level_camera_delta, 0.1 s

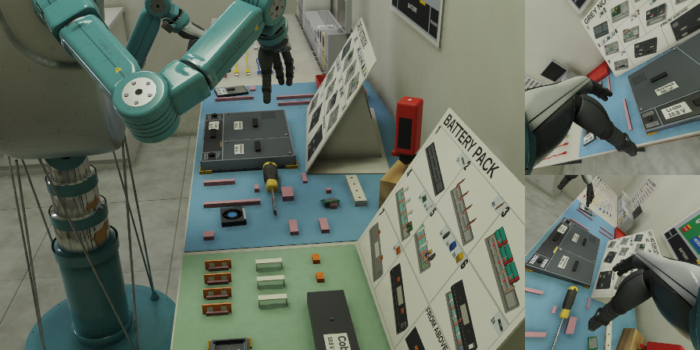R 10 397 1177, 0 100 0, 32 0 95, 96, tips 15 -12 123, 21 106 124, 4 106 125. L -173 470 1566, 0 100 0, -94 0 -34, 96, tips 15 12 123, 21 -106 124, 4 -106 125. Base. Camera 624, -2 45 89, 100 5 0

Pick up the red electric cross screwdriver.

R501528500500500500500i500500500 L500527500500500500500 B500500500
